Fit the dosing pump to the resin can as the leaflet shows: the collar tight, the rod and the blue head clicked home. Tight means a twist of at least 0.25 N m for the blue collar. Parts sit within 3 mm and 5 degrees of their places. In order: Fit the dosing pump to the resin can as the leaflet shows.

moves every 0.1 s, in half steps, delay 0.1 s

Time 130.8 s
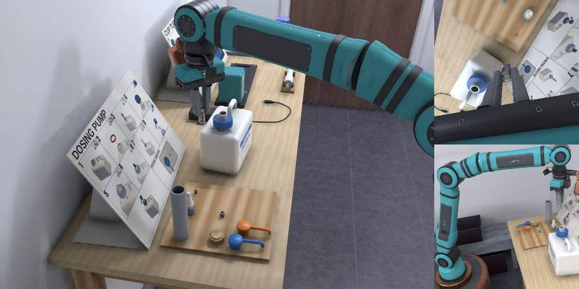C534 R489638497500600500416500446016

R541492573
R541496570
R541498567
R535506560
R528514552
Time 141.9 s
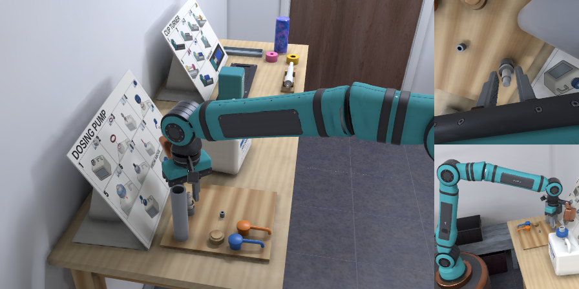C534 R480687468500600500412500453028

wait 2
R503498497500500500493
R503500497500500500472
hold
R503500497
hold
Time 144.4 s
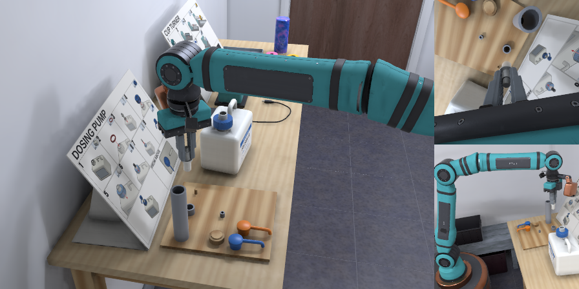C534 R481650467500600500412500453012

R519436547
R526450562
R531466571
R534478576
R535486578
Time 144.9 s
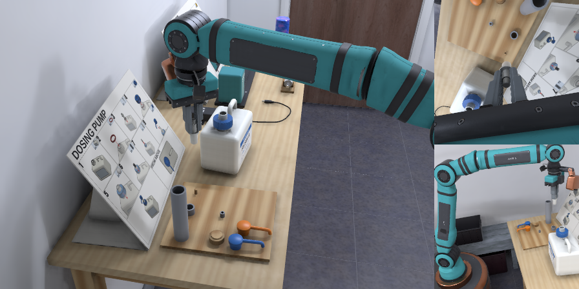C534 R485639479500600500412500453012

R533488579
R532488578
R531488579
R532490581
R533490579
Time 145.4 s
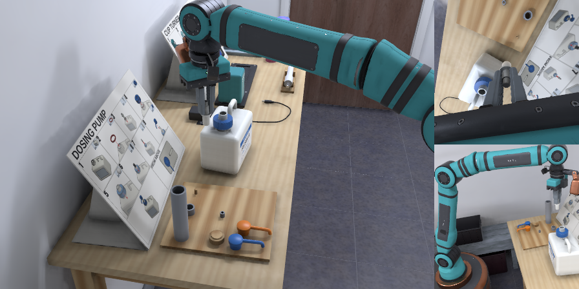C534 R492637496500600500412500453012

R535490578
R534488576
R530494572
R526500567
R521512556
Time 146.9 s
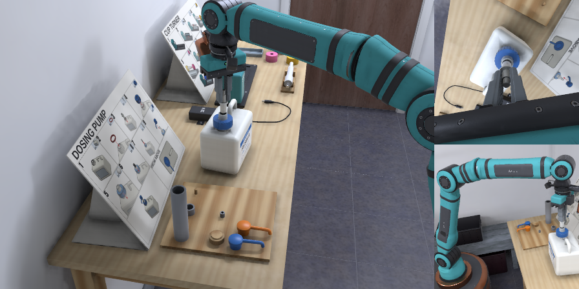C534 R502644522500600500412500453012

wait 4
R500496497
hold
hold
hold
R500498497
R499500496
R499502496
R499502496
R500502497
R500502497
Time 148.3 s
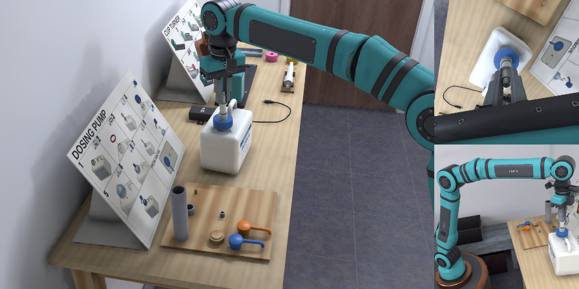C534 R501645521500600500412500453012

R502504499
R502506499
R503508497
R502510496
R502510496
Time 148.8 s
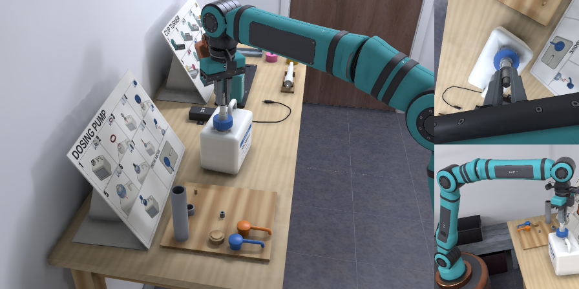C534 R501646522500600500412500453012

R500508497
R500508497
R500508497
R502510496
R502508496
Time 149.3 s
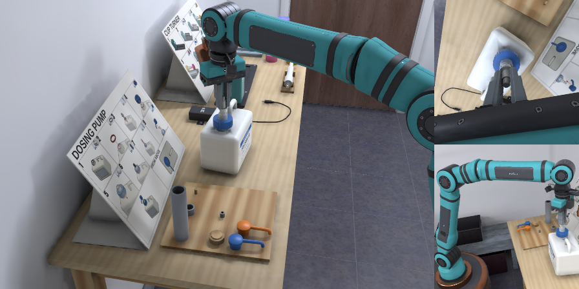C534 R501649522500600500412500453012

R502508496
R500506497
R500506497
R500504497
R500504497
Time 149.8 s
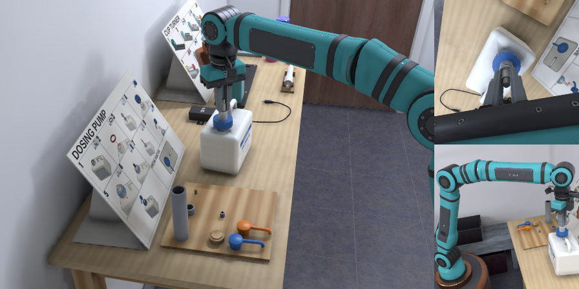C534 R501651522500600500412500453012

R502502496
R502502496
hold
R500500497
R500502497
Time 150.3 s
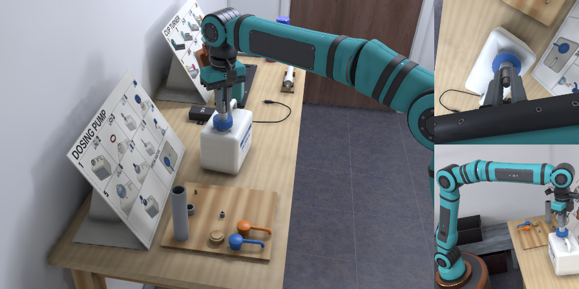C534 R501652521500600501412500453012

hold
hold
R500496497
hold
hold
hold
hold
hold
hold
hold
R502494496
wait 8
R500496497
hold
hold
hold
hold
hold
hold
hold
R500498497500500500516
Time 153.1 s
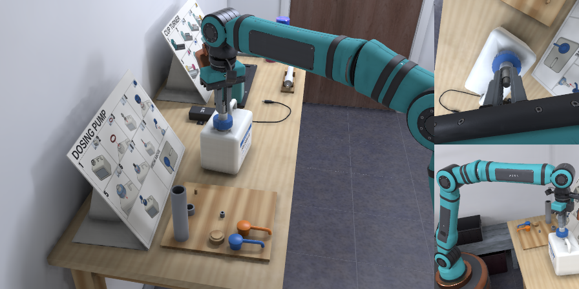C534 R501652522500600500412500453012

hold
hold
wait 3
R502492496
R502488496
R502480496
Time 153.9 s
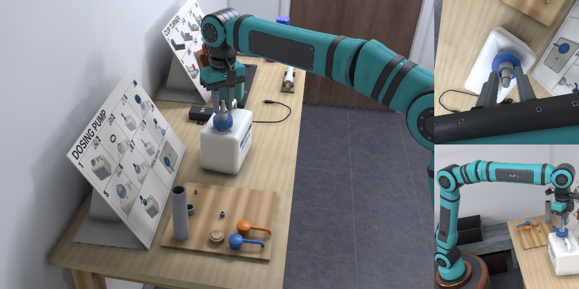C534 R501652522500600500412500453028

R500474497500500500516
R500464497
R502454496
R502442490
R505438478500498500500
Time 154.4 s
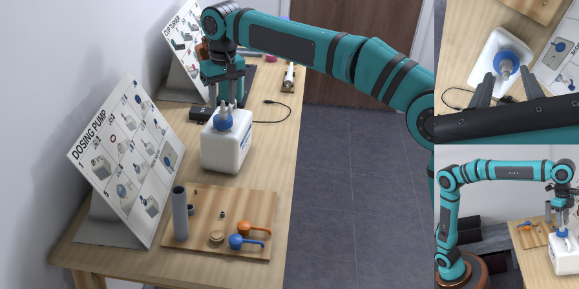C534 R501647521500600500412500453044

R506450455500486500500
R510468431500472500500
R511486417500460500500
R510494410500456500500
R510500410500456500500
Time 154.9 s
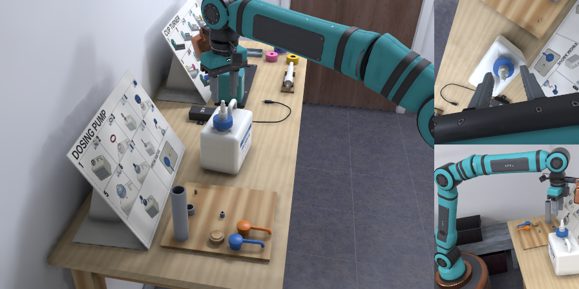C534 R502638512500600500419500442044

R509502408498456501500
R512502409498456501500
R510502410498456501500
R510502410500456500500
R509504408500456500500
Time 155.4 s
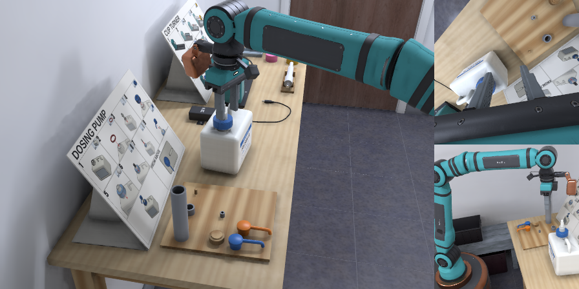C534 R504639493500600500442500418044

R509504406500454500500
R512506406498454501500
R512504406498456501500
R512504409498456501500
R507504410500456500500
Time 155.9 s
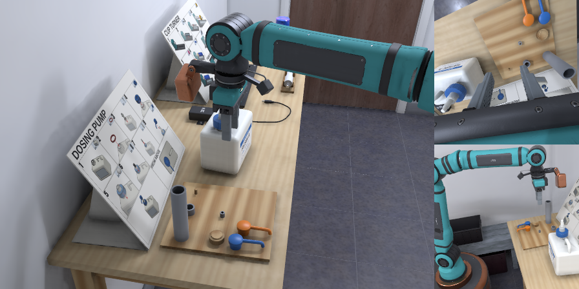C534 R506640473500600500473500404044

R506506411500454500500
R507506413500456500500
R511506412498456501500
R513506410498456501500
R511512414497456500500
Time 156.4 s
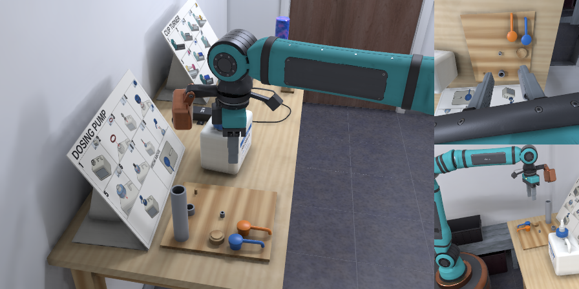C534 R508642454500600501506501400044

R509528427499460498500
R509550445499466498500
R506568466498478501500
R505578485498490501500
R503584495
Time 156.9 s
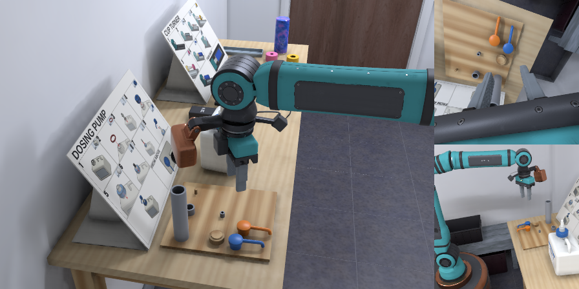C534 R510651439500600500535500406044

R502588499
R502586499
R503582497
R503576497
R502574499
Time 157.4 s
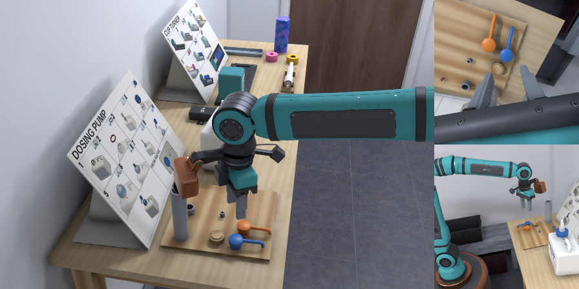C534 R510668439500600500535500406044

R500568500
R503564500
R503556500
R504550499
R502540499
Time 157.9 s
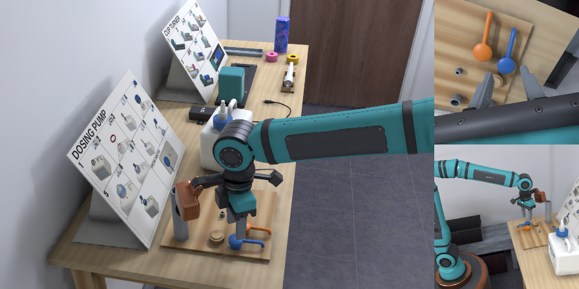C534 R510683439500600500535500406044

R502532499
R500524500
R501518502
R501512502
hold
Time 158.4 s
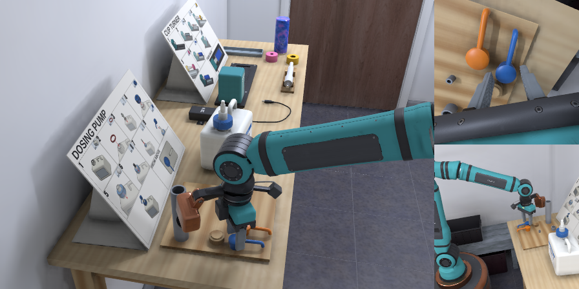C534 R510691439500600500535500406044

hold
hold
R502498499
hold
R502500499
R501500502
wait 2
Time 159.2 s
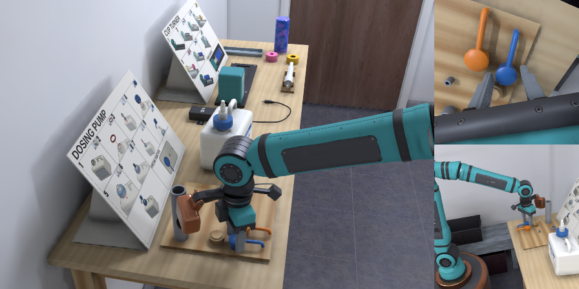C534 R510692439500600500535500406044

hold
R502498499500500500495
R502500499500500500460
R502500499500500500460
R503500500500500500490
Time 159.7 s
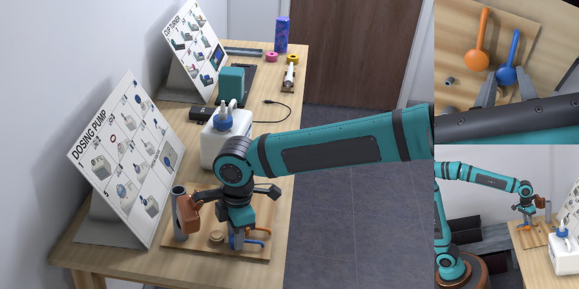C534 R510692439500600500535500406032

R503500500500500500490
R503500500500500500490
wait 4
R503496500
R503492500
R502482499
R502472499
R502460499
R503448497
R504434499
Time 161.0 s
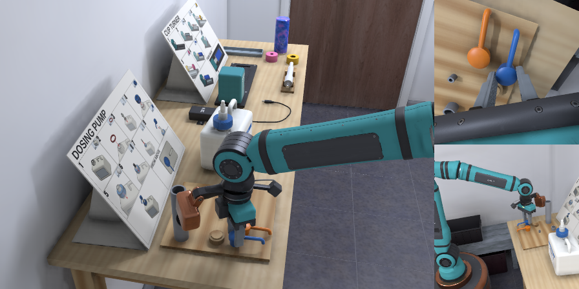C534 R510689439500600500535500406032

R504422499
R504414499
R502408499
R500408500
R501408502
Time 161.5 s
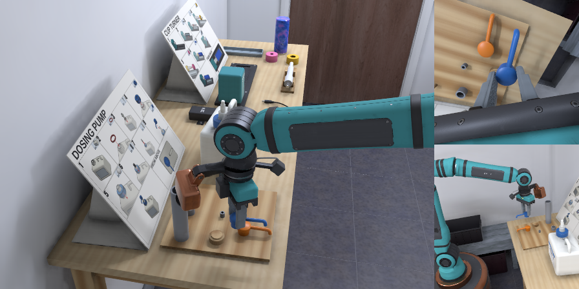C534 R510673439500600500535500406032

R501408502500502500500
R501408504500504500500
R500410518500506500500
R497418537500506500500
R495432559500508500500
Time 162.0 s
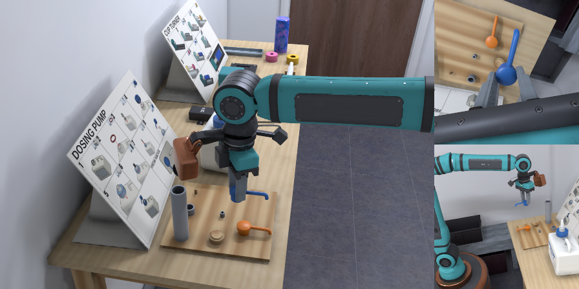C534 R510653440500600500533500406032

R494448573500508500500
R493464582500508500500
R493476585502508499500
R493480587502508499500
R493482590502508499500
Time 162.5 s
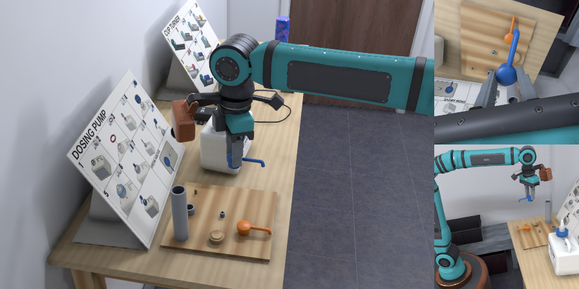C534 R508642454500600499528499404032

R493480590500508500500
R493478590501508502500
R491476589501508502500
R494476589
R493478590502506499500
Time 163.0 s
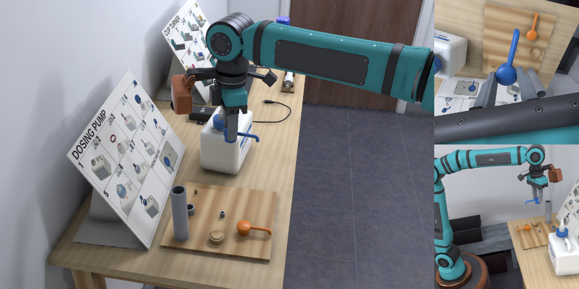C534 R506638474500600499522499402032

R494478589502506499500
R491478589502508499500
R494478589500508500500
R491478589501508502500
R493480587
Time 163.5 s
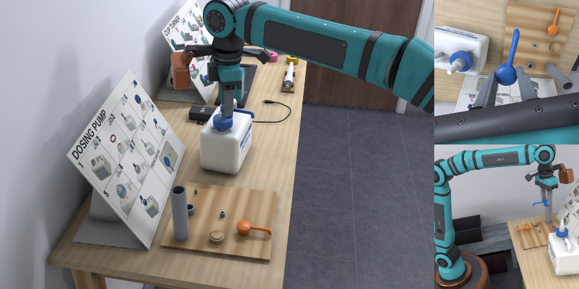C534 R504634493500600499517499401032

R492480583
R495484580
R494492576
R496502569
R495516556
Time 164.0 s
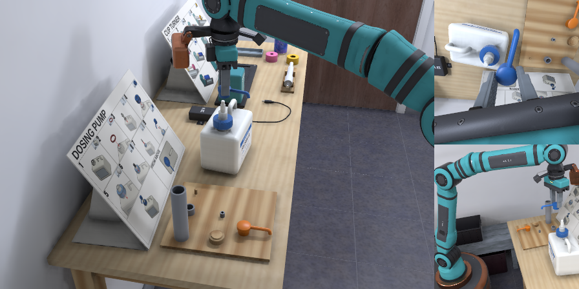C534 R502631512499600500514500401032

R498526541
R501532526
R500532513
R500526506
R498520501
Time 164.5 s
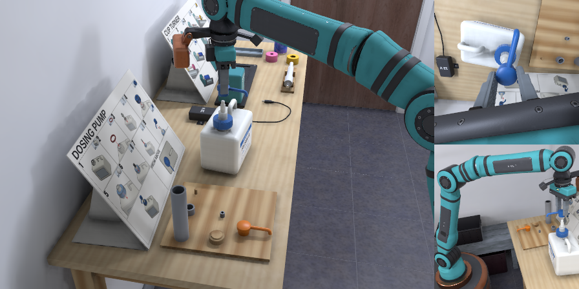C534 R501636521500600500514500401032

R500512500
R500506497
hold
R502498496
hold
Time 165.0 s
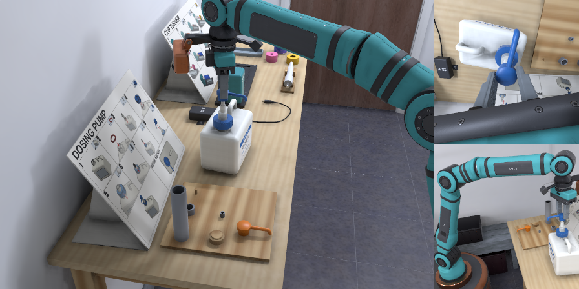C534 R501640521499600500514500401032

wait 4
R500496497
hold
hold
hold
R502498496500502500500
R503500497
R503502497
R502502499
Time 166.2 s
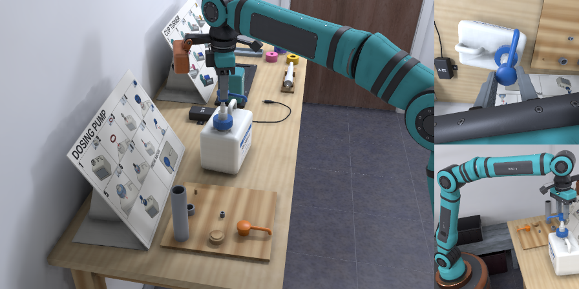C534 R501640521499600500514500401032

R500502497
R500502497
R500502497
R500504497
R500504497
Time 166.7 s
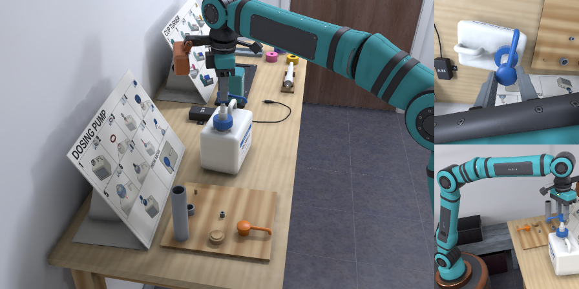C534 R501641521499600500514500401032

R500504497
R500504497
R500506497
R500506497
R500506497
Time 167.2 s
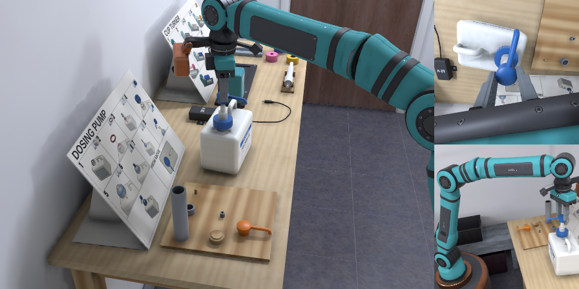C534 R501642521499600500514500401032

R500504497
R500506497
hold
R500506497
R500506497
R502508496
hold
R502508496
R500508497
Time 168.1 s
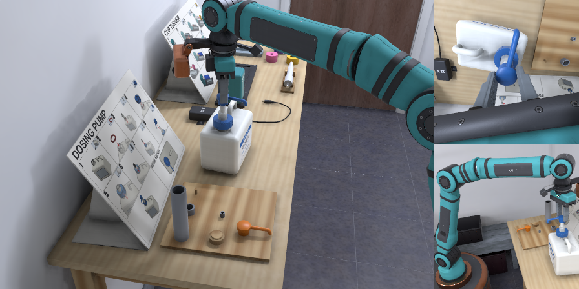C534 R501643521499600500514500401032

R500510497
hold
R500508497
hold
R502506496
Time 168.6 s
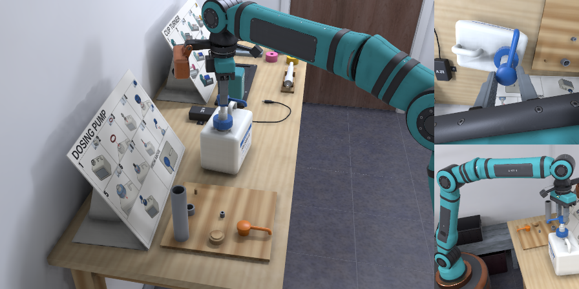C534 R501643521499600500514500401032

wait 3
R502502496
R500500497
R500498497
hold
R500496497
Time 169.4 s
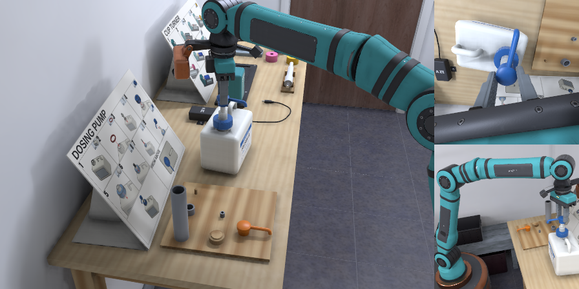C534 R501644521500600500514500401032

hold
R500494497
hold
hold
hold
hold
hold
hold
hold
R500496497
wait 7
R500498497500500500518
hold
hold
hold
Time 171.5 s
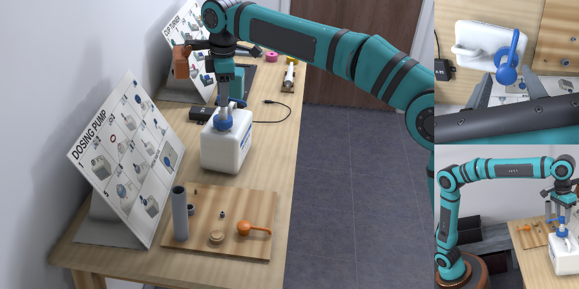C534 R501644521500600500514500401050

R503494497
R503488497
R500478497500500500540
R500464497500500500540
R500452497500500500540
R502440496500500500526
